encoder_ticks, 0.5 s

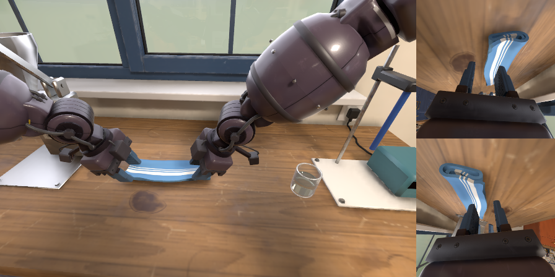R joints 140 36 -129 109 -73 12 -24, 608 54 950, 16 46 -87, -92 -26 -30, 32. L joints 117 85 -111 125 -92 41 -36, 594 233 949, 24 -30 -92, 95 -10 28, 40. Torso joints 161. Head 4 34. Camera 260 6 1282, 82 6 -56, 7 -100 0
3644,2459,579,3287,1219,2186,1774,32,3382,3016,788,3465,1003,2509,1640,40,161,2096,2439

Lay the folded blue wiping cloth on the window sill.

3666,2463,593,3300,1085,2272,1603,44,3402,3028,791,3487,927,2567,1395,44,161,2097,2439
